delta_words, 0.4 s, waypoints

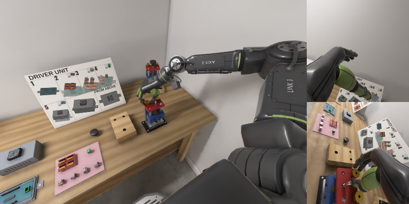R -29 405 409, -11 99 0, -99 -11 -3, 25, tips 15 27 124, 24 67 125, 6 66 125, -10 41 60, -22 40 54. L -349 -25 156, 25 41 88, 83 37 -41, 96, tips 15 12 123, 21 -106 124, 4 -106 125, -13 -107 122, -28 -104 102. Base. Head -29 45. Camera 583, 0 71 71, 100 0 0

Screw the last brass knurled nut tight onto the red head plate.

R left 1 up 4 near 2 ccw 39 open 5t500497500i500503500m500503500r500500505l501499504 L away 1 B500500500
